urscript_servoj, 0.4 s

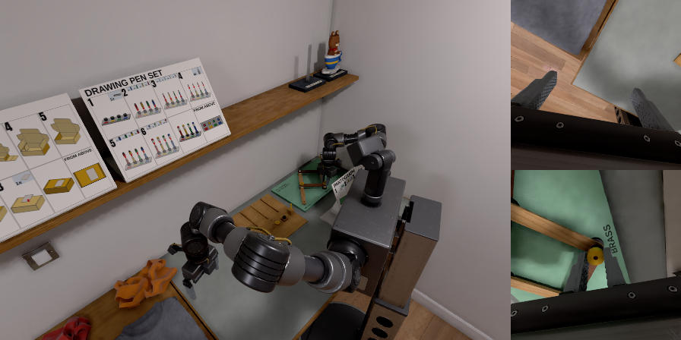R joints 94 84 -109 107 -75 -4 46, 356 -569 67, 0 -1 -100, -91 41 0, 23. L joints -21 139 21 107 -65 40 135, 446 448 361, 0 0 -100, 0 -100 0, 110. Torso joints 714. Base. Camera 7 826 1201, 42 -69 -59, -87 -49 -4
servoj([1.6328, 1.4632, -1.8997, 1.8645, -1.3126, -0.0764, 0.8081]) # right
rq_move(201) # right
servoj([-0.3638, 2.4264, 0.3605, 1.8708, -1.1414, 0.6942, 2.3487]) # left
rq_move(0) # left
set_torso([0.714])
set_base([0.000, 0.000, 0.0000])

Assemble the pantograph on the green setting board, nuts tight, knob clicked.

servoj([1.6079, 1.4594, -1.8794, 1.8524, -1.3110, -0.0703, 1.1066]) # right
rq_move(254) # right
servoj([-0.3643, 2.4274, 0.3612, 1.8706, -1.1413, 0.6947, 2.3494]) # left
